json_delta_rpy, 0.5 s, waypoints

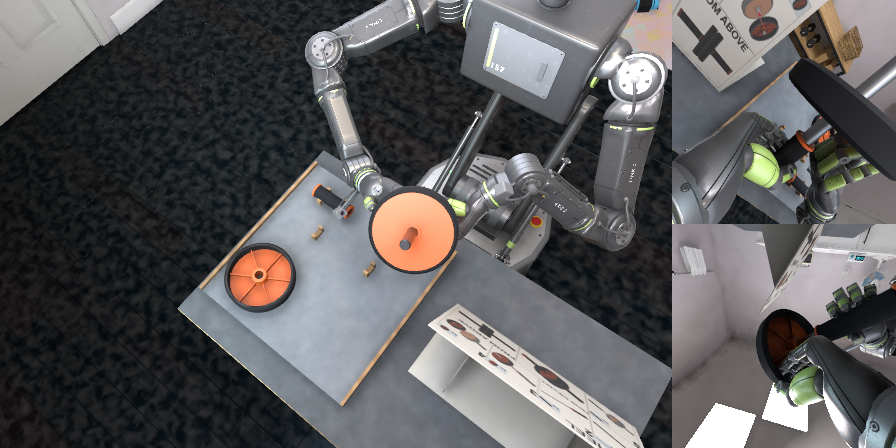R 576 -35 273, 54 20 82, -7 98 -19, 3, tips 15 37 124, 20 54 125, 4 54 125, -13 57 121, -26 51 108. L 498 21 185, 37 -90 -23, -65 -42 63, 26, tips 14 -26 124, 20 -67 125, 4 -67 125, -13 -66 122, -28 -63 109. Base. Camera 941 250 1156, -30 -34 -89, -62 78 -8

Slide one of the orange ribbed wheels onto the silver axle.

{"right": {"position": {"x": -0.2, "y": 0.0, "z": 0.4}, "rotation": {"roll": 0.2, "pitch": 0.0, "yaw": 0.1}, "grip": 0.00, "thumb": {"thumb_x": 6.5, "thumb_y": 32.8, "thumb_z": -16.0}, "index": {"index_x": -0.5, "index_y": -14.1, "index_z": -6.1}, "middle": {"middle_x": 0.3, "middle_y": -6.3, "middle_z": -3.0}, "ring": {"ring_x": -0.1, "ring_y": -4.1, "ring_z": -1.1}, "little": {"little_x": 0.2, "little_y": -0.2, "little_z": 0.0}}, "left": {"position": {"x": 7.8, "y": 2.3, "z": 9.9}, "rotation": {"roll": 0.0, "pitch": -0.1, "yaw": 0.0}, "grip": 0.11, "thumb": {"thumb_x": 0.9, "thumb_y": -32.0, "thumb_z": -12.1}, "index": {"index_x": -0.1, "index_y": 19.0, "index_z": -6.3}, "middle": {"middle_x": 1.3, "middle_y": 10.4, "middle_z": -3.8}, "ring": {"ring_x": 1.2, "ring_y": 4.7, "ring_z": -1.5}, "little": {"little_x": 0.1, "little_y": 0.0, "little_z": 0.0}}, "base": {"forward": 0.0, "left": -0.2, "turn_left": 0.0}}
